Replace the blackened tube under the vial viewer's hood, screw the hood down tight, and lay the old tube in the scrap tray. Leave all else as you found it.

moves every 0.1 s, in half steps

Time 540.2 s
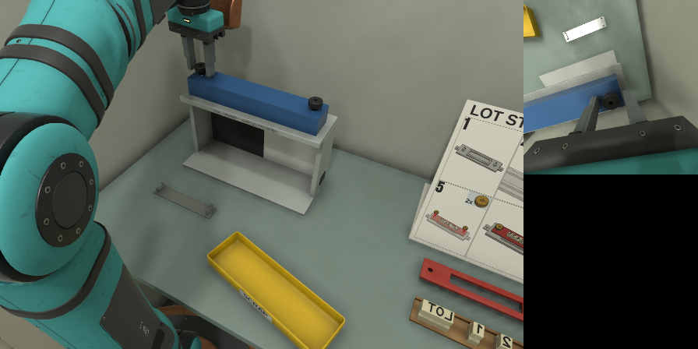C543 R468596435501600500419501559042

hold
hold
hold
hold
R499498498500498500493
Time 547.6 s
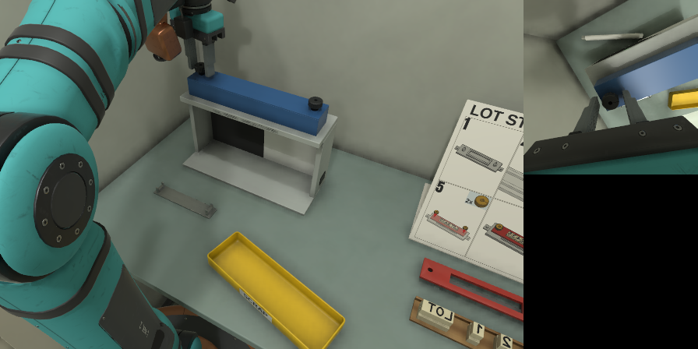C543 R468596435499600500575501434042

R499498498500592500500
R500498500500610500500
R501498498502618501500
R501498498502620501500
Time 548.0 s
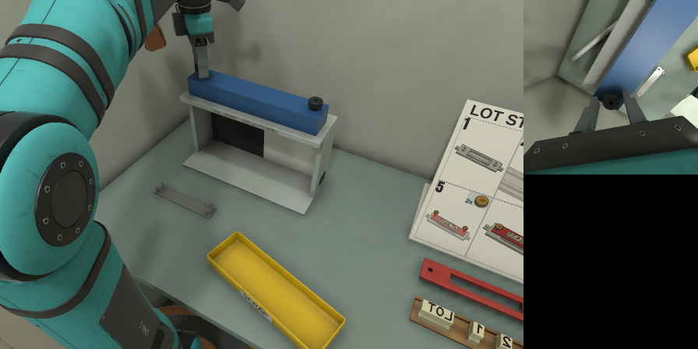C543 R468596435500600501522501403042

R501496498502620501500
R498496498500620500500
R498498498500620500500
R500498498502620500500
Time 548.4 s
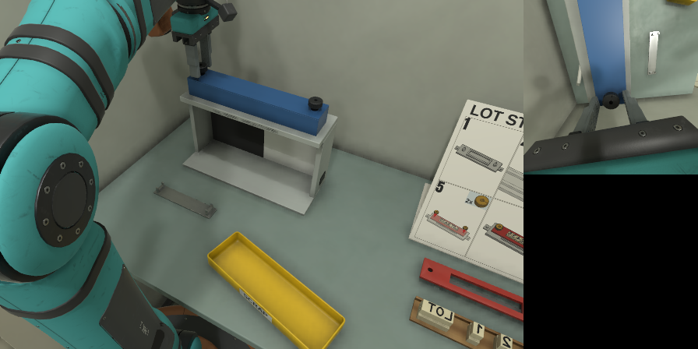C543 R468596435500600501455501411042

R501498497502620499500
R501498497502618499500
R500498497500618500500
R500498497500620500500
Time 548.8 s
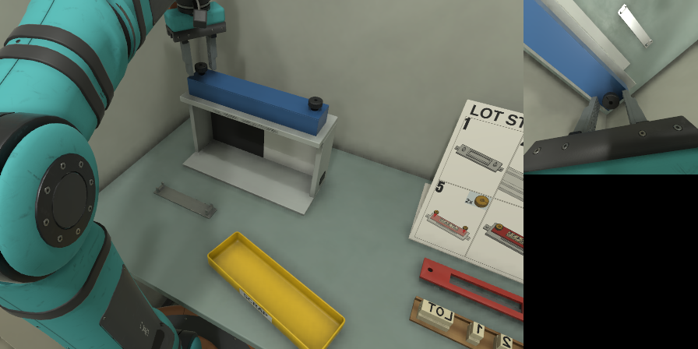C543 R468596435501600501409501459042

R499498497500620500500
R499498496500620500500
R499498496502620498500
R500496496502620498500
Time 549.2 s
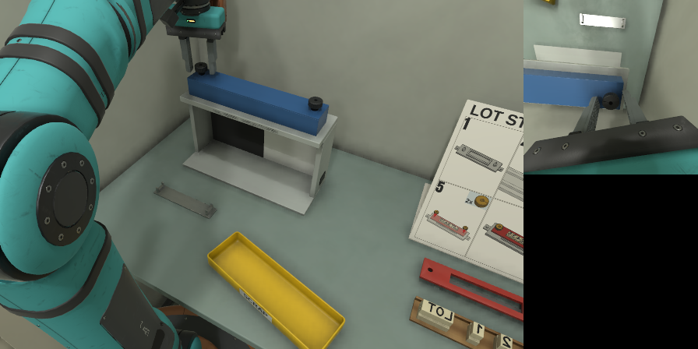C543 R468596435501600500404501527042

R500496498502606500500
R499498498500570500500
hold
R500498497
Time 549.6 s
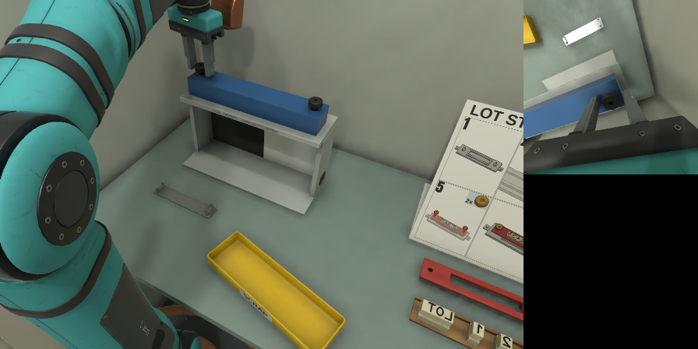C543 R468596435501600500422501562042

R502498499
hold
hold
hold
R500498497500500500493
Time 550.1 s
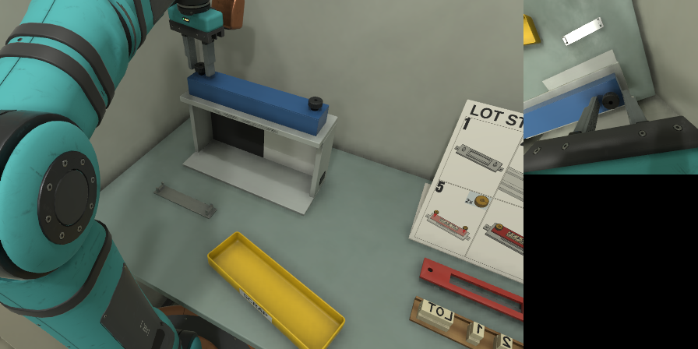C543 R468596435501600499422502562042

hold
hold
R499498498500500500493
hold
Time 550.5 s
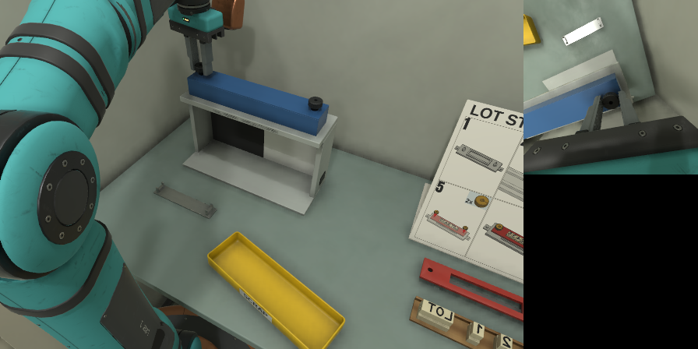C543 R468596435501600499422501562028

R500498497500500500493
hold
R500498497500500500493
R500498497500500500504
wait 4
R500496497500486500500
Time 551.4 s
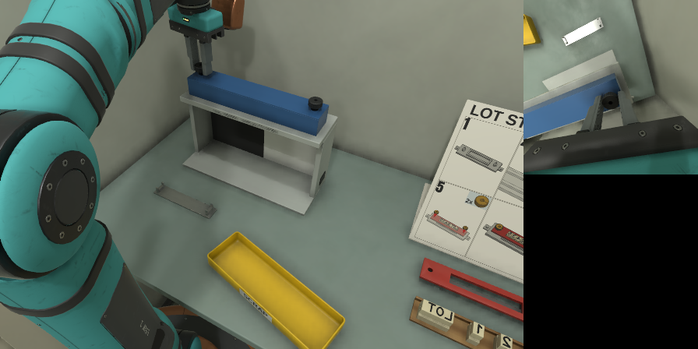C543 R468596435501600499422501562027

R500496497500450500500
R500496497500414500500
R499496498500390500500
R499496498500382500500
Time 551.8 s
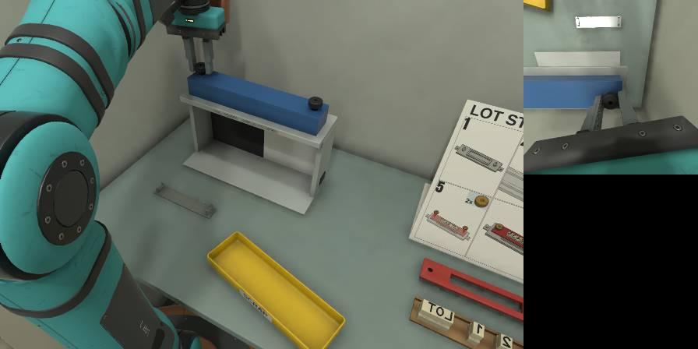C543 R468596435502600500402502520027

R499496498500380500500
R500496498500380500500
R500496498500378500500
R499496498500378500500
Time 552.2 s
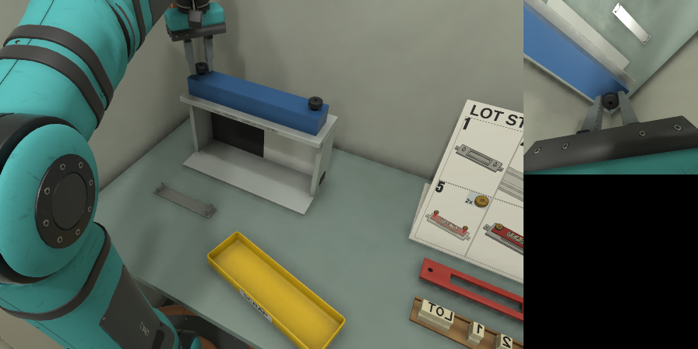C543 R468596435501600501412502452027

R499496497500378500500
R499496497500380500500
R500496497500380500500
R500496497499380498500
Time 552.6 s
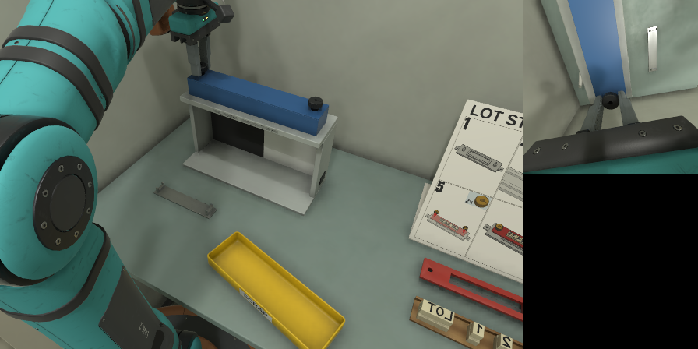C543 R468596435500600502463502407027

R501496497499378498500
R499496498499378498500
R500496500500378500500
R500496498498378500500
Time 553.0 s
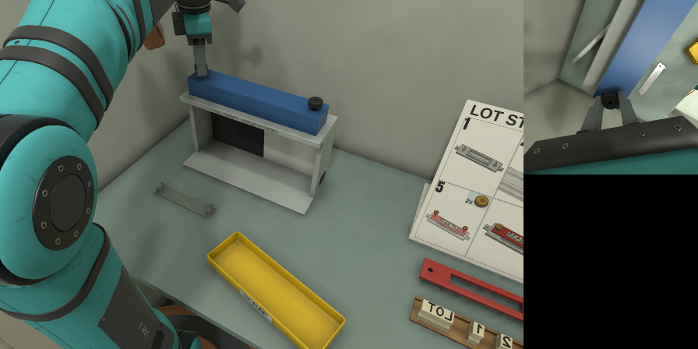C543 R468596435499600501532502405027

R500496498498380500500
R501496498500394500500
R501496498500430500500
R501496499499464499500
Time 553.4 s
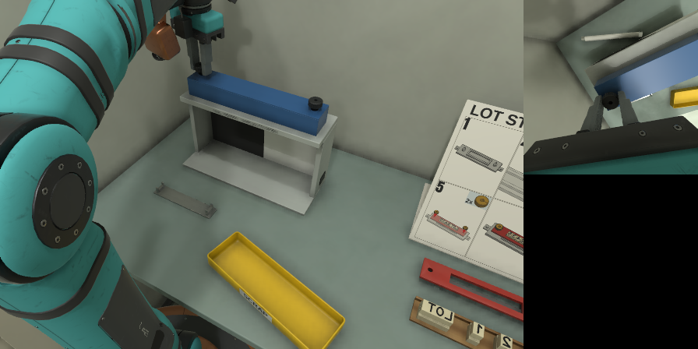C543 R468596435499600501577501436027

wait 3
R500496497500500500500
R500494497
hold
hold
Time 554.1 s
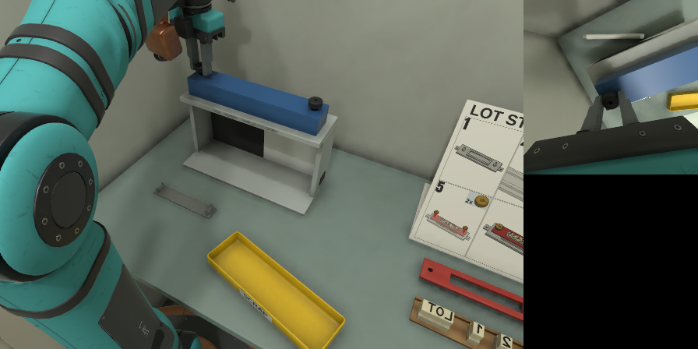C543 R468596435499600500579501438027

R500498497500500500515
hold
hold
hold
